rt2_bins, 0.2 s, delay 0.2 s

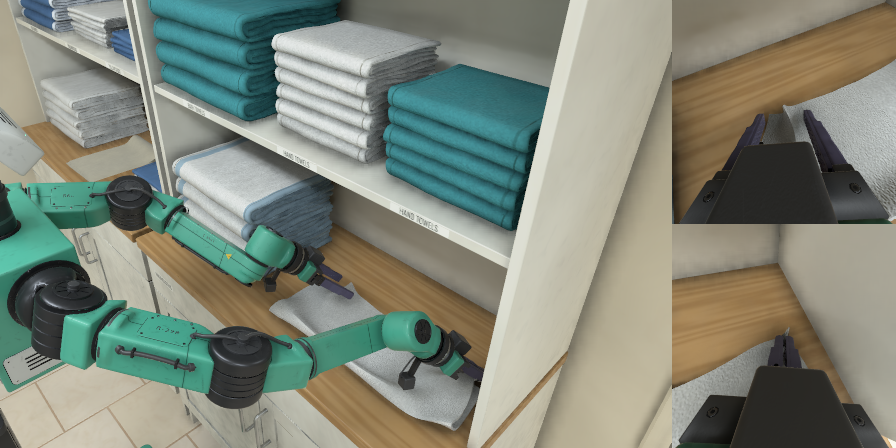R 640 -570 18, 63 -35 -69, -44 -90 5, 2. L 616 -209 37, 67 -29 -68, -38 -93 1, 57. Camera -37 -865 810, 58 60 -55, 72 -69 0

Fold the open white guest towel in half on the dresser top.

0 128 128 128 128 128 128 255 128 128 127 128 128 128 73
